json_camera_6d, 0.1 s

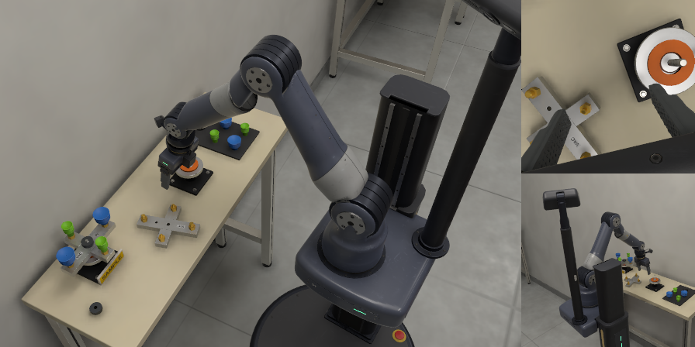R -229 -1 1477, -19 57 80, 52 -64 57, 84. Base. Camera 2062, 0 -67 -74
{"arm": {"position": [-0.229, -0.001, 1.477], "rotation": [-0.835, -0.523, 0.170, 0.516, -0.638, 0.572], "gripper": 0.084}, "base": [0.000, 0.000, 0.000]}

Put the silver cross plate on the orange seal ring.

{"arm": {"position": [-0.240, 0.030, 1.454], "rotation": [-0.965, -0.261, 0.026, 0.214, -0.724, 0.656], "gripper": 0.084}, "base": [0.000, 0.000, 0.000]}
